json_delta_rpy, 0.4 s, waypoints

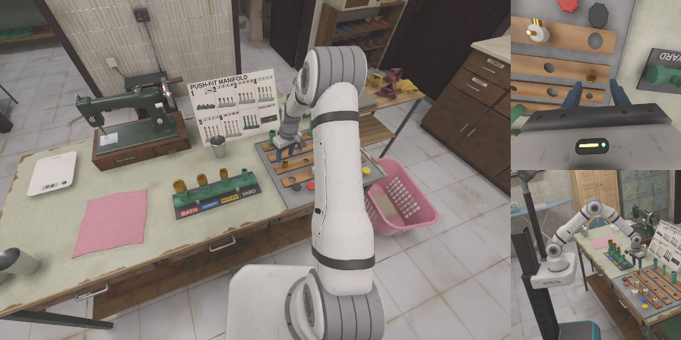R 630 34 102, -1 0 -100, -56 83 0, 52. Camera -1 151 805, 62 1 -78, 1 -100 0

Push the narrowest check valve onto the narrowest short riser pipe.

{"arm": {"position": {"x": 4.2, "y": -11.9, "z": -18.0}, "rotation": {"roll": -0.2, "pitch": 0.0, "yaw": -0.3}}}
